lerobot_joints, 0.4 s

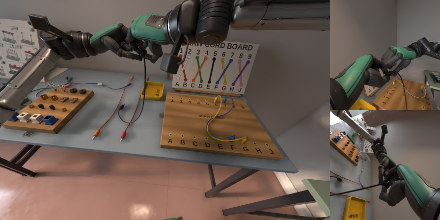R joints -30 132 65 119 61 -29 33, 583 -25 1048, 64 12 -76, 39 80 46, 4, tips 17 31 106, 19 55 108, 6 43 74, -10 40 66, -22 40 59. L joints 82 27 -42 76 133 -62 -25, 581 -19 1051, -36 -80 -47, -46 59 -66, 0, tips 16 -38 124, 16 -60 126, 6 -45 62, -10 -43 56, -22 -42 51. Torso joints 127. Base. Camera 215 -18 1162, 70 -18 -69, -19 -98 6
{"right_j1.pos": -29.8, "right_j2.pos": 131.6, "right_j3.pos": 65.3, "right_j4.pos": 119.1, "right_j5.pos": 61.2, "right_j6.pos": -28.9, "right_j7.pos": 33.0, "right_grip.pos": 4, "right_thumb_x.pos": 17.4, "right_thumb_y.pos": 30.7, "right_thumb_z.pos": 106.1, "right_index_x.pos": 18.9, "right_index_y.pos": 55.5, "right_index_z.pos": 108.0, "right_middle_x.pos": 6.0, "right_middle_y.pos": 43.2, "right_middle_z.pos": 73.5, "right_ring_x.pos": -9.9, "right_ring_y.pos": 40.3, "right_ring_z.pos": 65.5, "right_little_x.pos": -21.6, "right_little_y.pos": 39.6, "right_little_z.pos": 59.0, "left_j1.pos": 82.0, "left_j2.pos": 27.2, "left_j3.pos": -42.2, "left_j4.pos": 76.1, "left_j5.pos": 133.1, "left_j6.pos": -61.9, "left_j7.pos": -24.8, "left_grip.pos": 0, "left_thumb_x.pos": 15.7, "left_thumb_y.pos": -37.5, "left_thumb_z.pos": 124.1, "left_index_x.pos": 16.4, "left_index_y.pos": -59.9, "left_index_z.pos": 125.6, "left_middle_x.pos": 6.4, "left_middle_y.pos": -45.4, "left_middle_z.pos": 62.4, "left_ring_x.pos": -10.5, "left_ring_y.pos": -42.8, "left_ring_z.pos": 55.8, "left_little_x.pos": -22.0, "left_little_y.pos": -42.0, "left_little_z.pos": 50.5, "t1.pos": 126.9, "forward.pos": 0.0, "left.pos": 0.0, "turn_left.pos": 0.0}

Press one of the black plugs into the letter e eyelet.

{"right_j1.pos": -29.9, "right_j2.pos": 131.6, "right_j3.pos": 65.3, "right_j4.pos": 119.2, "right_j5.pos": 61.0, "right_j6.pos": -29.0, "right_j7.pos": 33.2, "right_grip.pos": 0, "right_thumb_x.pos": 18.7, "right_thumb_y.pos": 41.3, "right_thumb_z.pos": 102.0, "right_index_x.pos": 20.7, "right_index_y.pos": 44.7, "right_index_z.pos": 102.1, "right_middle_x.pos": 6.4, "right_middle_y.pos": 43.3, "right_middle_z.pos": 67.9, "right_ring_x.pos": -9.8, "right_ring_y.pos": 40.2, "right_ring_z.pos": 59.8, "right_little_x.pos": -20.6, "right_little_y.pos": 39.7, "right_little_z.pos": 54.5, "left_j1.pos": 82.0, "left_j2.pos": 27.2, "left_j3.pos": -42.1, "left_j4.pos": 76.1, "left_j5.pos": 133.1, "left_j6.pos": -62.0, "left_j7.pos": -24.8, "left_grip.pos": 0, "left_thumb_x.pos": 16.9, "left_thumb_y.pos": -49.1, "left_thumb_z.pos": 120.3, "left_index_x.pos": 17.4, "left_index_y.pos": -48.7, "left_index_z.pos": 121.9, "left_middle_x.pos": 6.4, "left_middle_y.pos": -45.4, "left_middle_z.pos": 63.1, "left_ring_x.pos": -10.7, "left_ring_y.pos": -43.1, "left_ring_z.pos": 55.7, "left_little_x.pos": -21.5, "left_little_y.pos": -41.6, "left_little_z.pos": 51.0, "t1.pos": 126.9, "forward.pos": 0.0, "left.pos": -0.1, "turn_left.pos": 0.0}
